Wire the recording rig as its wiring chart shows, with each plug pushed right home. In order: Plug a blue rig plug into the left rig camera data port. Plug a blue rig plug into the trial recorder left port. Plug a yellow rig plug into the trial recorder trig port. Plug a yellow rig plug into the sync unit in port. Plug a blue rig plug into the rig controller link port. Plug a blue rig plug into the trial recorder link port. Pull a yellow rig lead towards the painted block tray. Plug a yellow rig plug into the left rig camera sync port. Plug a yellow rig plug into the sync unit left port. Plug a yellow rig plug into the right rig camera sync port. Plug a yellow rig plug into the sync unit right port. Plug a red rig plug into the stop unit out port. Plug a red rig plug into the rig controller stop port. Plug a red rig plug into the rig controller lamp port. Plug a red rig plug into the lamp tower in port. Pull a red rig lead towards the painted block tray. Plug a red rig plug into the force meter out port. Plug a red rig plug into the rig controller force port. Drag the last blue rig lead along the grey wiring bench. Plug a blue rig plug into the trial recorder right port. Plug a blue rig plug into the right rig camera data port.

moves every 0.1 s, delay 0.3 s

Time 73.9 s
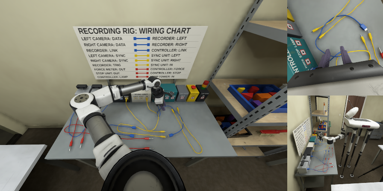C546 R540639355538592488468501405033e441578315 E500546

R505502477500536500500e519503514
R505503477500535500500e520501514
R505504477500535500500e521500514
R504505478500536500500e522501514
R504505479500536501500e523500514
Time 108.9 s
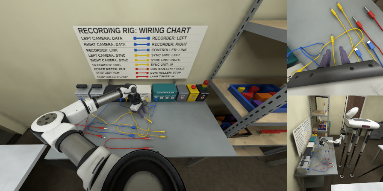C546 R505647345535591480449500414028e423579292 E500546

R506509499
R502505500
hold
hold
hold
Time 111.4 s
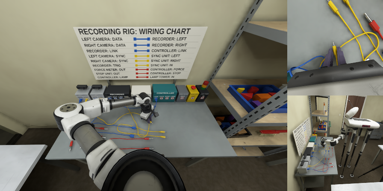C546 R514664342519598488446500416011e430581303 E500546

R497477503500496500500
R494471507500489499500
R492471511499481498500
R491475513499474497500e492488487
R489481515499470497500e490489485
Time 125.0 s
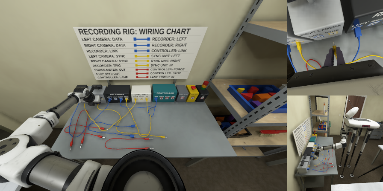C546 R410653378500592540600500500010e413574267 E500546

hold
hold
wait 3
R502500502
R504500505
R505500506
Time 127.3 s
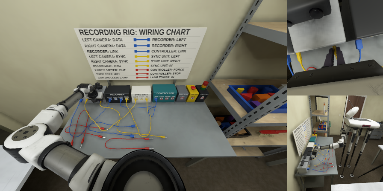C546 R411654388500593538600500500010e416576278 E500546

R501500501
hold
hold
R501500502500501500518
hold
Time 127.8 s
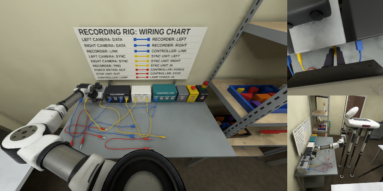C546 R411654387499592539600501501010e416576277 E500546

hold
R501500501501500499500
hold
hold
R501494498
R504484493500501500500
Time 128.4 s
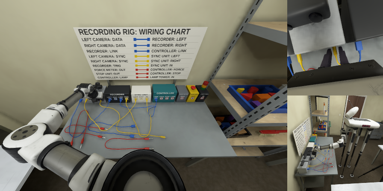C546 R411653388500592539600500500028e416576277 E500546

R513476486500505501500
R527474479500511500500e495480479
R539479475500517500500
R547485472500523500500
R552491470500525500500e496496478
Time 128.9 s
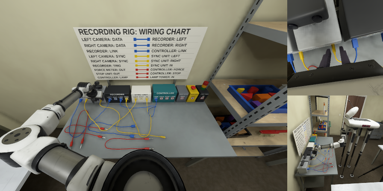C546 R414648385501592539600500497028e415573274 E500546

R554494469500525500500e497496480
R556497469500524499500e498499485
R557499469500522499500e498501486
R557501468500521499500e499500490
R558501468500521500500e500499495
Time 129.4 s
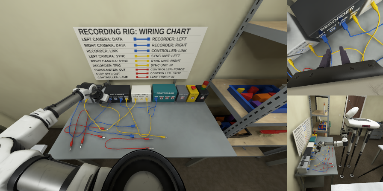C546 R437640370514592537592501462028e413567262 E500546

R558502468499520500500e499500497
R558503468499520500500e500502503
R558504468500520499500e500502505
R557505468500520499500e501502510
R557505468500520499500e503502517
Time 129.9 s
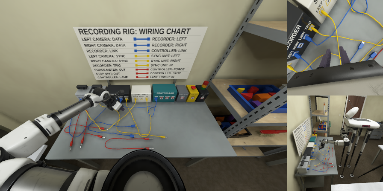C546 R466640354527592529572501431028e412566257 E500546

R557506468499520500500
R556507468499520500500
R555508468500521499500e506506531
R554508468500523499500
R552509469500524500500
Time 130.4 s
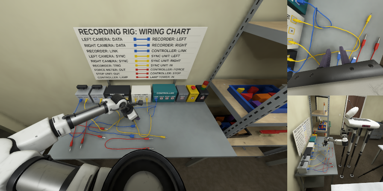C546 R495642338536592518544500410028e413567264 E500546

R547511472500523500500
R541512476500520500500
R534512479499516499500
R528513483499512500500e515510531
R520514488500507500500
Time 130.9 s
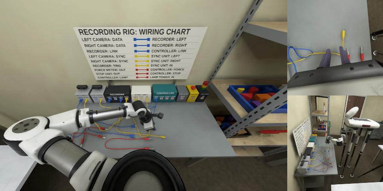C546 R522647322540591503505501400028e418572283 E500546

R512513494
R505509497
hold
hold
R500500500
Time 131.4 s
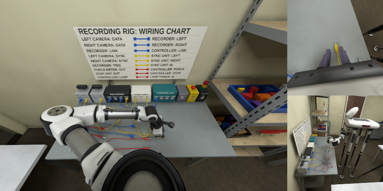C546 R535653314540591495486500401028e425577297 E500546

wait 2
R500508500500501500500
R500516500500502499500
R501519500
R500518499
R500515499
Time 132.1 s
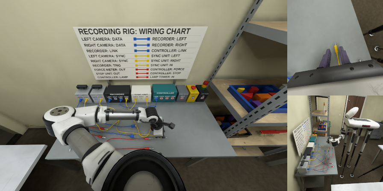C546 R535655313540591495486500401028e426579297 E500546

R500511500
R500506500
R500502500
hold
hold
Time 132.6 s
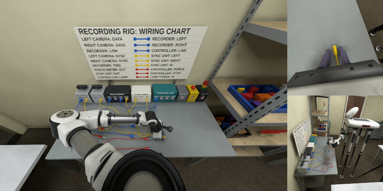C546 R535664313541591494485500401028e426585297 E500546

hold
R500500500500501500472
hold
hold
hold
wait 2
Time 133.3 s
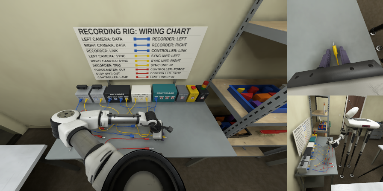C546 R535664313541591494484500401028e426585298 E500546

hold
hold
R500495501
R499487502
R496477506500496500500e498482497
R493471512500491500500
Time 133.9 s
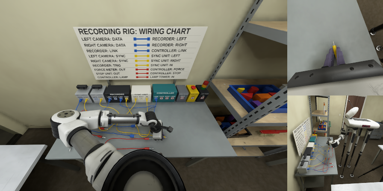C546 R535664313541591494484500401010e426585298 E500546

R489470520500484500500
R485474527500478500500
R482478531500473500500
R480482535500471500500
R478486537500471500500e494494488
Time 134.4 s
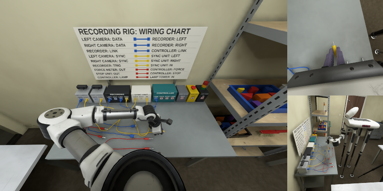C546 R532652319541591500500500400010e424577294 E500546

R476490539500471500500e495493491
R475493540500472500500
R474495541500472500500
R474497541501472500500
R473500540501471500500
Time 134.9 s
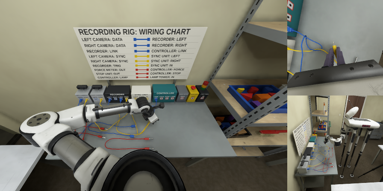C546 R521645338536591520549500413010e420574287 E500546

R474503538500471500500e502504506
R475505536500471500500e504503510
R477506534500471500500
R479508531500472500500
R482509527500474500500
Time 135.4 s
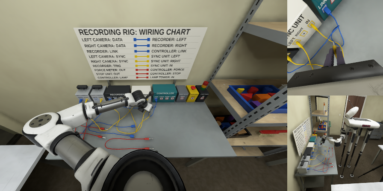C546 R508645358522591534585499448010e420576288 E500546

R485510523501477500500
R488511522501481501500e508506514
R491512521500487500500
R494510519500493500500
R497508514500497500500
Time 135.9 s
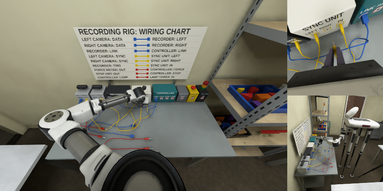C546 R498649373504591541600499491010e424580294 E500546

R499505509
R500502504
hold
hold
hold
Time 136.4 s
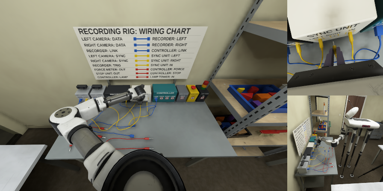C546 R496653381500591541600500500010e427583299 E500546

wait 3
R502500502499500500500
R504499504498501500500
R505499506498501500500
R504499506
R503500505499500500500
R501500505
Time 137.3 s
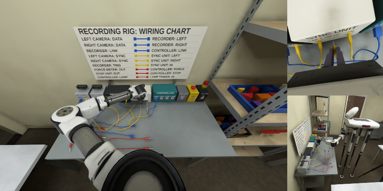C546 R497652382500592539600500499010e428582301 E500546

R500500505
R500500505
R500500506
R500500507
R501500509
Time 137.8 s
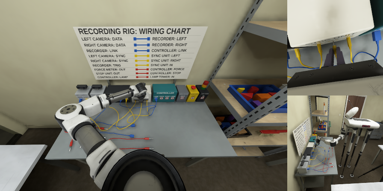C546 R498652384500592538600500499010e430582303 E500546

R501500510
R501500510
R501500511
R501501511
Re501499501
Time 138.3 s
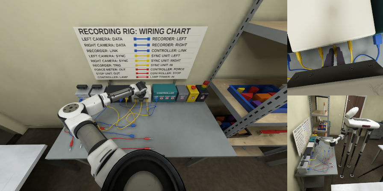C546 R498652387500593537600500500010e432583305 E500546

R501500504
R501500501
hold
R501500501
hold
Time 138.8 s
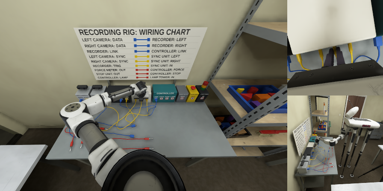C546 R498653388500593537600500500010e432583306 E500546

hold
R501500501501501499520
hold
hold
R501500501500500500500
hold
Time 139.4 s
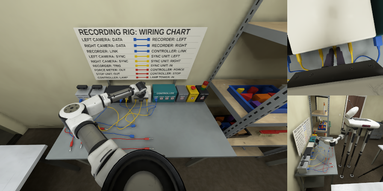C546 R498653388501593538600500499010e432584305 E500546

hold
R499494497
R497484493500501500500
R492477488500506500500e487484485
R484477482500514500500e481482475
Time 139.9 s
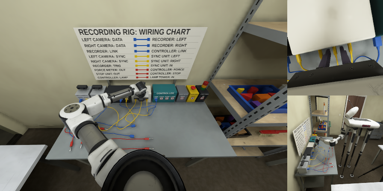C546 R498653388501593538600500499030e432584305 E500546

R479481479500521500500e477487466
R476486478500527500500e476492461
R475492478500530500500e478495460
R473495477500530500500
R472496476500530500500
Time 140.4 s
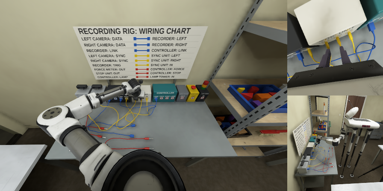C546 R491642380509592537597500478030e425577296 E500546

R470497474500530500500
R469498473500530500500
R467499472500530500500e491506466
R465500471500530500500e493507468
R464501470500529500500e495507472
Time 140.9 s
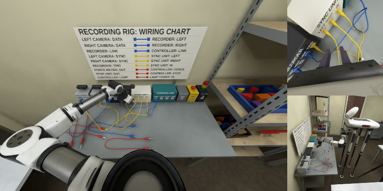C546 R477640368527592528573500431030e416577276 E500546

R463502470500529500500e496507474
R462503469500528500500e498506480
R462503469500528500500e499505482
R462503469500528500500e499502484
R462504469500529500500e499500487
